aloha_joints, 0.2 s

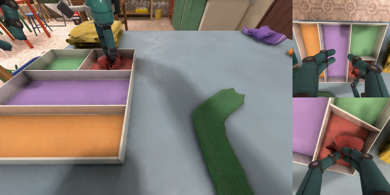R joints 101 9 -93 55 -82 69 -140, 512 111 53, 9 4 -99, 90 43 10, 0, tips 0 -8 144, 12 8 146, -12 10 146. L joints 121 75 -123 116 -74 60 50, 410 272 138, 1 0 -100, 100 -3 1, 30, tips 0 24 146, 12 -23 147, -12 -22 147. Torso joints 481. Base. Head 0 49. Camera 186 0 213, 66 0 -75, 0 -100 0
[2.120, 1.315, -2.145, 2.017, -1.287, 1.039, 0.866, 0.24, 0.000, 0.024, 0.146, 0.012, -0.023, 0.147, -0.012, -0.022, 0.147, 1.771, 0.157, -1.628, 0.964, -1.432, 1.203, -2.440, 0.00, 0.000, -0.008, 0.144, 0.012, 0.008, 0.146, -0.012, 0.010, 0.146, 0.481, 0.000, 0.000, 0.000, -0.002, 0.852]

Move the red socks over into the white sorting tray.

[2.120, 1.315, -2.145, 2.016, -1.287, 1.039, 0.867, 0.24, 0.000, 0.024, 0.145, 0.012, -0.023, 0.147, -0.012, -0.023, 0.147, 1.757, 0.184, -1.642, 1.032, -1.455, 1.169, -2.398, 0.00, 0.000, -0.002, 0.141, 0.012, 0.004, 0.145, -0.012, 0.005, 0.144, 0.481, 0.000, 0.000, 0.000, -0.002, 0.853]
